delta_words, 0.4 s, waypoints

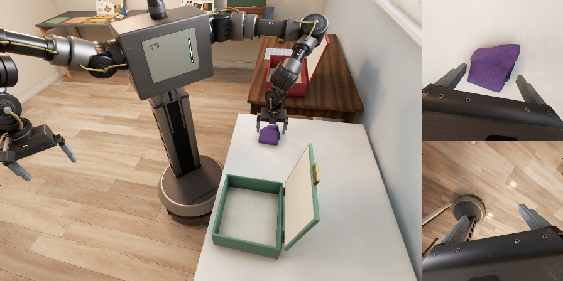R -497 453 394, 0 100 0, -87 0 -49, 110. L 233 734 796, 0 100 0, 98 0 -20, 110. Base. Camera 1581, -6 70 71, 100 8 0

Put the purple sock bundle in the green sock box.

R left 1 L left 1 down 36 away 2 tipaway 0 close 5
